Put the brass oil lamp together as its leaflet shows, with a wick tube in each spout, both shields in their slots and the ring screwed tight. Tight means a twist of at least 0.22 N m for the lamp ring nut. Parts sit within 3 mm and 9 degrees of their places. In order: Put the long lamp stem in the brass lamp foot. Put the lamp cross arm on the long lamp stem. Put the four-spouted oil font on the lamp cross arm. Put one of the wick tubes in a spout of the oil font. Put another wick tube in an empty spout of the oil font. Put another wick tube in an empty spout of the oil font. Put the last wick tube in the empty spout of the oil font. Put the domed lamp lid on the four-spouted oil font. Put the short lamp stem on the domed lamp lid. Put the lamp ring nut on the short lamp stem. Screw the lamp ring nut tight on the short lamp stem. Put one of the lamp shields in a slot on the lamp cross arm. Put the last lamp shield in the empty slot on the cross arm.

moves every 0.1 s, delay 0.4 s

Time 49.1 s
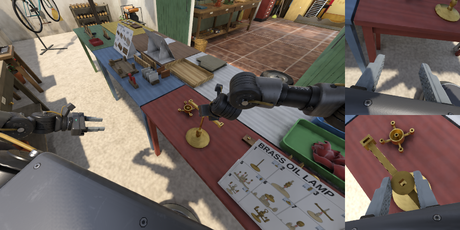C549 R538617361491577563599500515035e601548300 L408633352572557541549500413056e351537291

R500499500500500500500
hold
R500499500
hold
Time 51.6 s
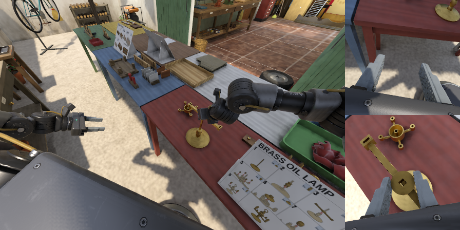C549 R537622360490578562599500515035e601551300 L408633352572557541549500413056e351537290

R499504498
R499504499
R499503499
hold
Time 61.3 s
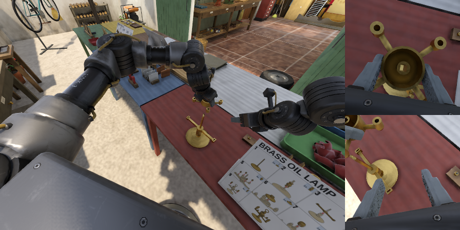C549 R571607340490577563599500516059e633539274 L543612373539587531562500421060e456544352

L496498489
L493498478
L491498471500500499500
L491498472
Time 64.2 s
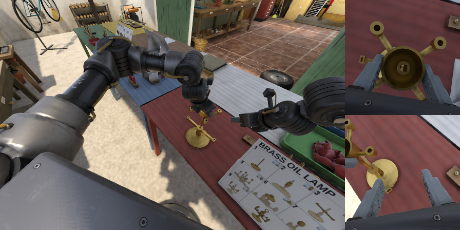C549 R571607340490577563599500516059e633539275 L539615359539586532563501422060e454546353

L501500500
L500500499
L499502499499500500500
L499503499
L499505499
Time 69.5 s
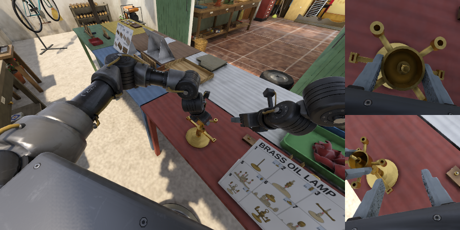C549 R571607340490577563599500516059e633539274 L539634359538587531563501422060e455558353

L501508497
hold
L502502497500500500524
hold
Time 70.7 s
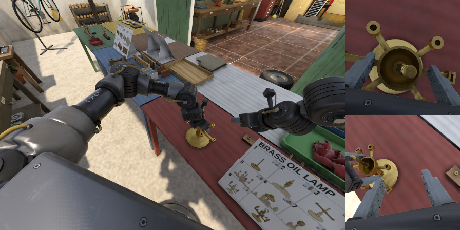C549 R571607340490577563599500516059e633539275 L539644359538587531563501422084e454567352

L491479493499500500500
L488470491
L487468490e493473504
L489465491
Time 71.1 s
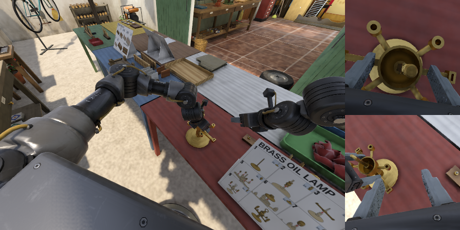C549 R571607341490577563599500516059e633539275 L539644359538587531563501422084e455567352

L492463493
L496474496
L498488498
hold
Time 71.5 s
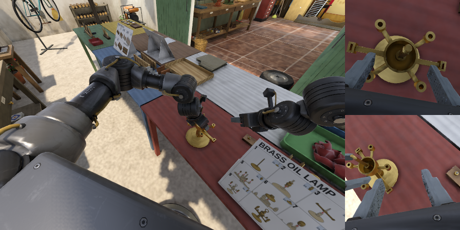C549 R571606341490577563599500516059e634539275 L535632355539587531563500422084e452560353

hold
hold
B500500505
B500500518
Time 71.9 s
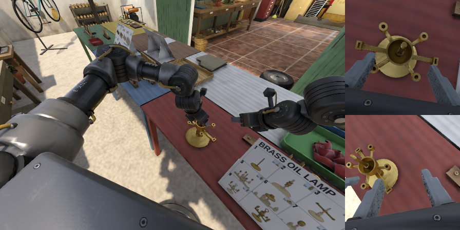C549 R571606341490577563599500516059e633539275 L533624354538587531563500422084e451552354

R499500500 L499500500 B500500537
R497500501 L497500501 B500500553
B500500562
B500500562
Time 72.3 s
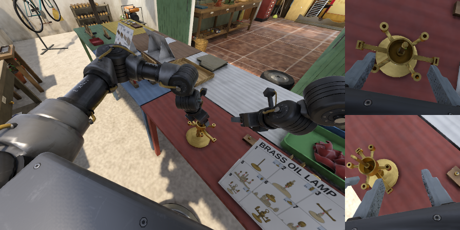C549 R571606341490577563599500516059e633539274 L533624354538587531563500422084e451552354

R499499500 B500500555
B500500538
B500500520
R503500498
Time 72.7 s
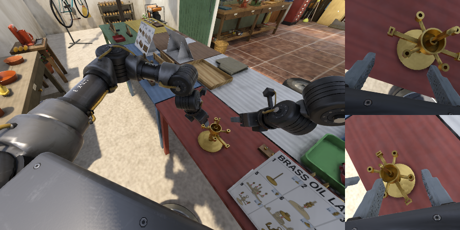C549 R570606340490577563599500516059e635539271 L533624354538587531563500422084e454552355

L503500499
R502500499
hold
hold
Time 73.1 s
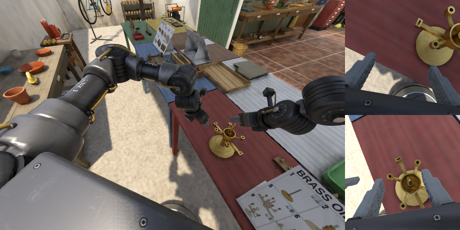C549 R570606341490577563599500516059e633539275 L533624354538587531562500422084e451552354

hold
hold
hold
R513510499498500500497
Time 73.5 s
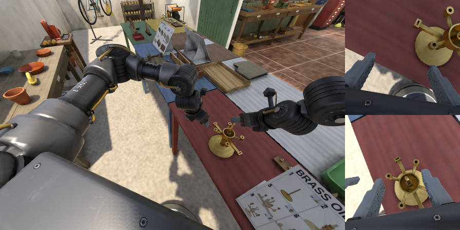C549 R571606340490577563599500516059e633539275 L533624354538587531563500422084e451552354

R525521498495499501504
R539531497492498501500
R546535497492498502490
R552538494493498502500
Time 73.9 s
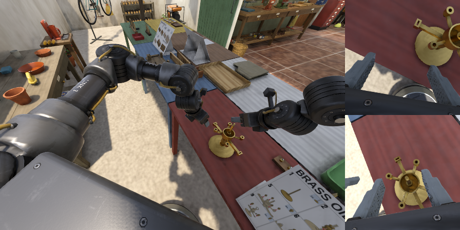C549 R571606340490577563599500516059e633539275 L533624354538587531563500422084e451552354

R553539491494498502500
R554538488495497501500e519519464
R554538485496497501493e516516465
R556536483498497500500e514514465
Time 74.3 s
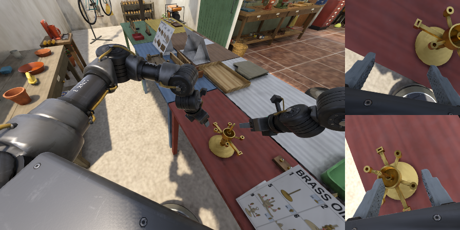C549 R586618340487583554598504518059e640547266 L533624354538587531562500422084e451552354

R557533480499497500496
R556532476500497499500
R553533472500498498500
R551533469501498497500
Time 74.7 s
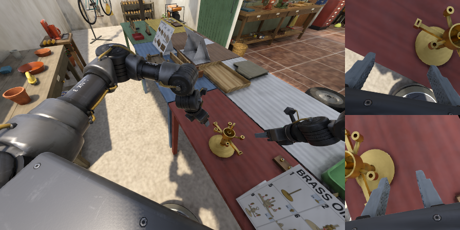C549 R607632335484586548598506521043e648554253 L533623354538587531562500422084e451551354

R550533469501497497500
R546531471501497497500
R539528475501498497503
R525518484501499497500
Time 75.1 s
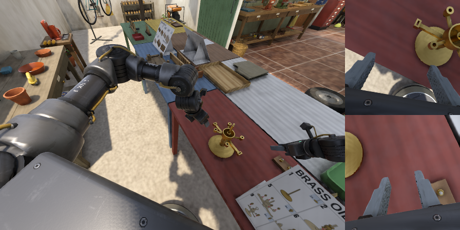C549 R628646326483587547597505525039e652561239 L533624354538587531563500422084e451552354

hold
R501500500500500500496
R499499501500500500500
hold
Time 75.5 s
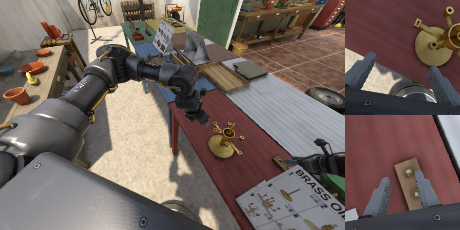C549 R645658315485587548596501528040e654565229 L533624354538587531562500422084e451552354

hold
hold
R498509506
R496518512
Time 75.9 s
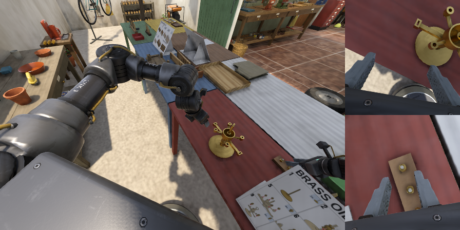C549 R646659315486587548596500528038e655566228 L533624354538587531563500422084e451552354

R495522515
R497519512
R497515509
R497512506e497505511
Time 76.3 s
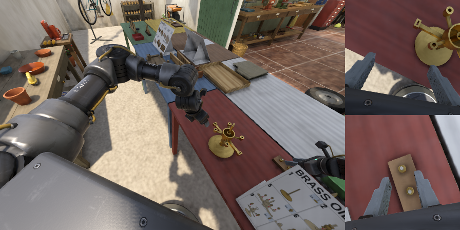C549 R646660316486587548596500528038e654566229 L533624354538587531563500422084e451552354

R498507504
hold
hold
R500500499500500500462
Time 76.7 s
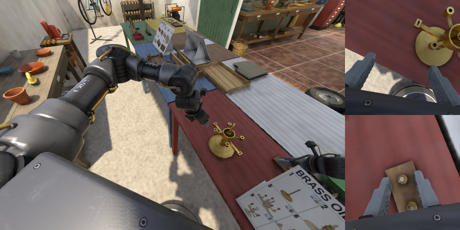C549 R644668320485587548596500529038e652571235 L533624354538587531563500422084e451552354

hold
hold
hold
hold
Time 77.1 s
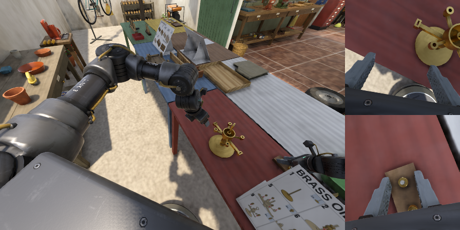C549 R644668321486587548596500528038e652571237 L533623354538587531562500422084e451551354

hold
hold
hold
R500494500
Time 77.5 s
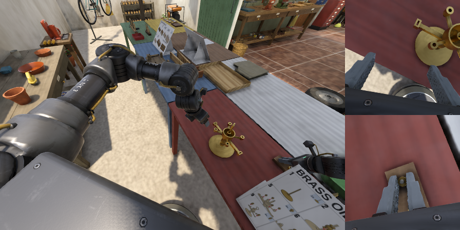C549 R644668321486587548596500528014e652571237 L533623354538587531563500422084e451551354

R500487499
R499479500
R495476500500499500500
R486472504500497500500
R477470507500495500500
R465469510500493500500
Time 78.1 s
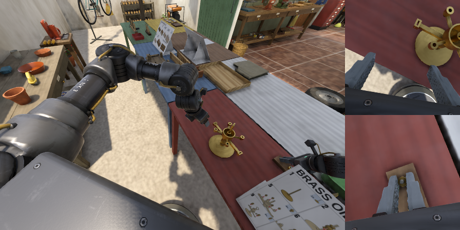C549 R644665321486587548596500528014e652570236 L533623354538587531563500422084e451551354

R455470511500491500500
R448472513500489500500
R447474514500489501500e495488523
R446476514499489501500
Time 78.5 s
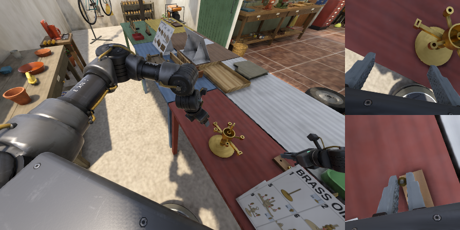C549 R638655323484586548595500532014e653565235 L533623354538587531563500422084e451551354

R446476514499489500500
R447476513500489500500
R450477512500491500500
R456479511500493500500
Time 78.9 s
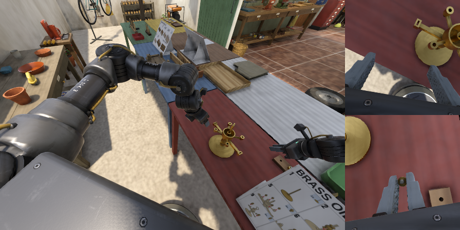C549 R619644327477586545589500545014e652561240 L533624354538587531563500422084e451552354

R463484509500495500500
R478490506
hold
R499499500
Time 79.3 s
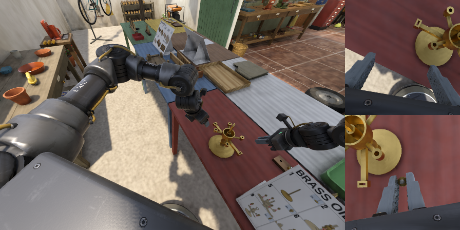C549 R599636332472587541583500556014e649557251 L533624354538587531563500422084e451552354

hold
hold
hold
hold
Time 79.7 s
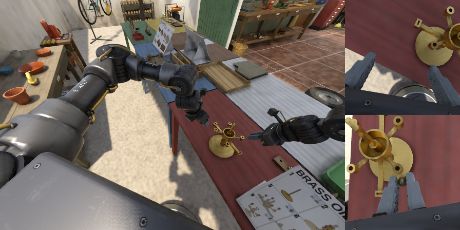C549 R592632334471587540581500559014e646555257 L533624354538587531563500422084e451552354

hold
R500500500
hold
hold
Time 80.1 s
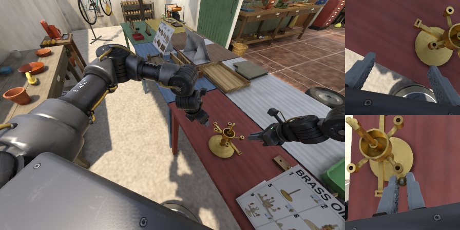C549 R591632334470586540581500559014e646555257 L533624354538587531563500422084e451552354

R498500501
R497500503
R495499504
R495499504
R495499504
R496499504
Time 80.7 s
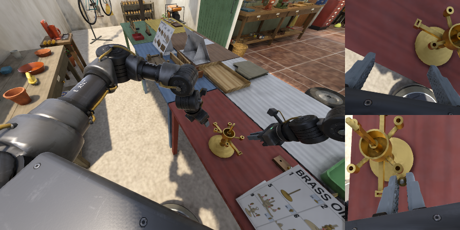C549 R591632334470587540581500559014e646555257 L533624354538587531563500422084e451552354

R495500504e497496506
R495500503
R495500503
R495499503
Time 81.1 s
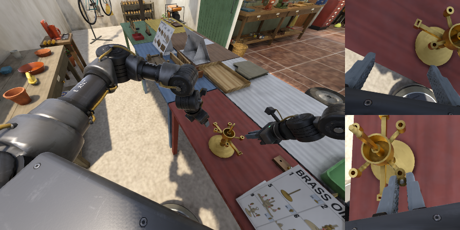C549 R589632336470587540581500559014e645555259 L533624354538587531563500422084e451552354

R495499504
R495499504
R496500503
R497503501
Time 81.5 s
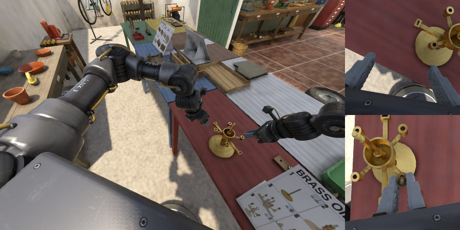C549 R587632337470587540581500559014e644554262 L533624354538587531563500422084e451551354

R499505500
R500506499
R500506499
R500507499
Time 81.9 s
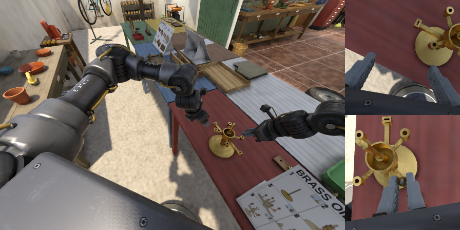C549 R586632339470587540581500559014e643554264 L533624354538587531563500422084e451551354

R500507500
R500506500
R499506500
R499507500
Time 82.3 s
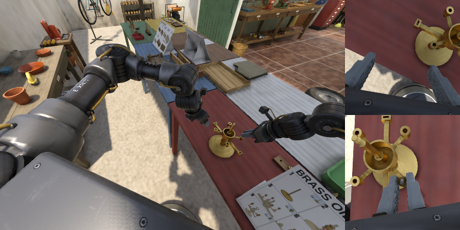C549 R586634338470587540581500559014e642555264 L533624354538587531563500422084e451551354

R499505500
hold
hold
R499500499500500500524
